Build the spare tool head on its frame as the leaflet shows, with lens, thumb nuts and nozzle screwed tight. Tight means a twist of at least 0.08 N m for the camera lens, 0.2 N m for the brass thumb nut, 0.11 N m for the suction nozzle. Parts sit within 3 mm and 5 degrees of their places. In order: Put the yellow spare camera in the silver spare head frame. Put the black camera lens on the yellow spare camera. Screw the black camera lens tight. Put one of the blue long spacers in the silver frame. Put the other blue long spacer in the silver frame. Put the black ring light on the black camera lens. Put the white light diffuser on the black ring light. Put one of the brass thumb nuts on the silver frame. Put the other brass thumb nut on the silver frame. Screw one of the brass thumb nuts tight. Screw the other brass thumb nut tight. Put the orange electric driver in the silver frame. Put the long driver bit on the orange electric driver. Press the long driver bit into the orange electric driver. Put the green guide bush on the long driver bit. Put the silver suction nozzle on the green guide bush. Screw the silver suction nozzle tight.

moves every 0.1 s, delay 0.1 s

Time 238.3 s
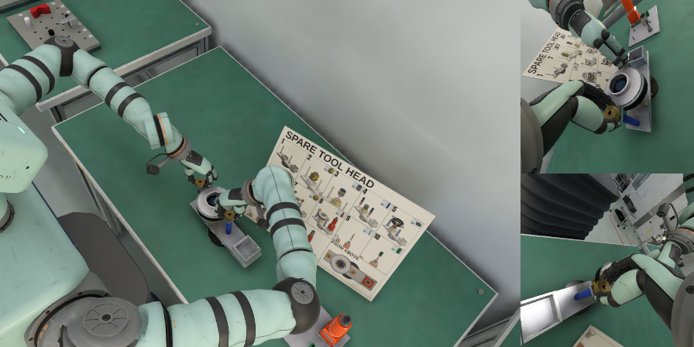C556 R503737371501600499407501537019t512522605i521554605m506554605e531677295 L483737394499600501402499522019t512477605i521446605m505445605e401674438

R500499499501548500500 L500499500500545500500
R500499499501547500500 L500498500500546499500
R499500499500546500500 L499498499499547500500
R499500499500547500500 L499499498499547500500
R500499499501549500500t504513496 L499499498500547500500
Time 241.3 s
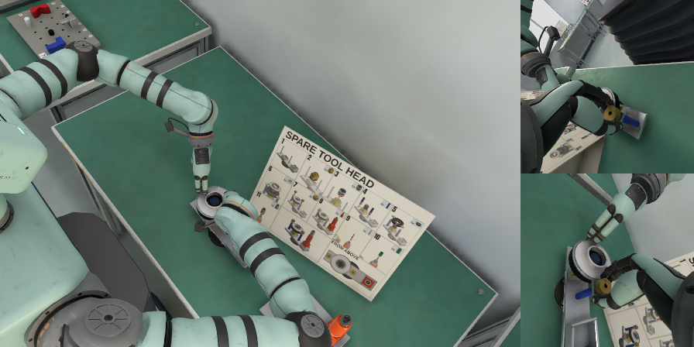C556 R503737371501600499490502600030t513518605i521561606m506560605e534674283 L483737394500600501472499596030t513483605i520439606m505440605e412674434

R502498500500455501500 L499499500500456499500
R500497501500455501500 L498498499500457500500
R498497500500455502500 L498498497499458500500e489502503
R498498499500455502500 L499498497500458499500
R497498500500452501500 L499498499501454499500
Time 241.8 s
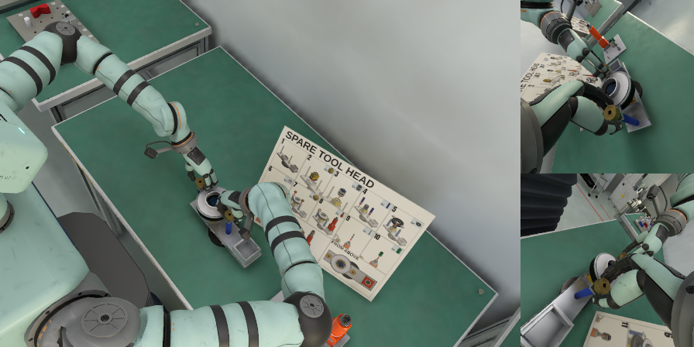C556 R504737371501600500419501558030t513518605i520560606m506560605e533672291 L483737394498600500411498545030t513482605i520439606m505440605e403668439

R498498500499449500500 L499498500501451499500
R498499500499448499500 L500498500501449498500
R499499499499449499500 L500498499501450499500
R499498499499456500500 L500498499501458499500
R499498499499466499500 L500499498502468500500
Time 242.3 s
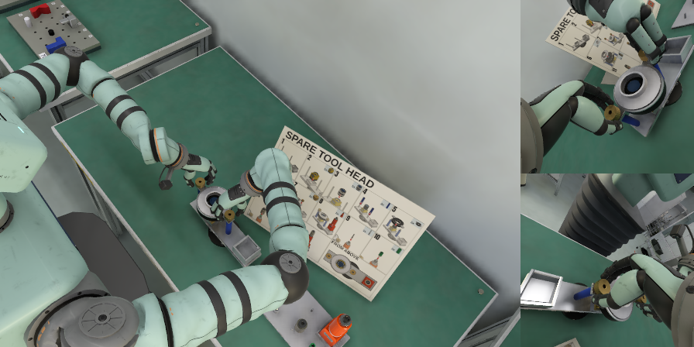C556 R504737371500600501405500469030t513518605i520560606m506560605e525675311 L483737395500600499410499456030t513482605i520439606m505440605e406682434

R499498499499481499500 L500498498502482501500
L499498499
R499498499500499499500
hold
hold
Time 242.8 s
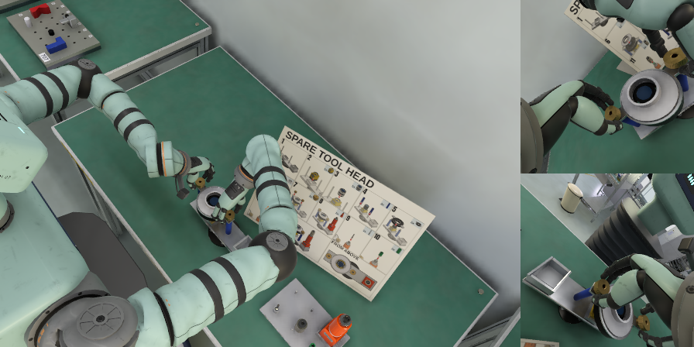C556 R503737371500600500420500440030t513518605i520560606m506560605e521674318 L483737395500600500427500431030t513482605i520439606m505440605e412686430

Rt500504500i500496500m500497500 Lt500495500i500504500m501503500
Rt500507500i500494500m500495500 Lt500493500i500506500m501505500
Ri500494500m500495500 Li500506500
Rt500506500i500494500m500495500 Lt500499500i500506500m500505500
Rt500500499i500498500m500494500 Li500502499m500505500
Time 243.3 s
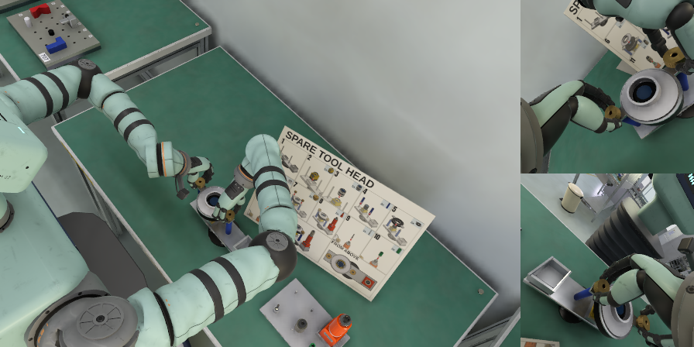C556 R503737371500600500420500440022t513522605i520556606m506556606e521674318 L483737395500600500427500432021t513478605i520444606m506444605e412686430

Rt500505499i500497499m499498499 Lt500494498i500503499m500501499
Rt501510497i499495498m499497498 Lt500489497i499504498m500502498
Rt501514497i499493498m499496498 Lt501485496i499506498m499504498
R500499499500502500500m500495498 L499499499500502499500i499507498
R499499499500511500500t501513497 L500498499500510499500t501487497
R499499499500522500500 L500498499500521500500
R499499499500534500500e513501477 L500499499500533500500
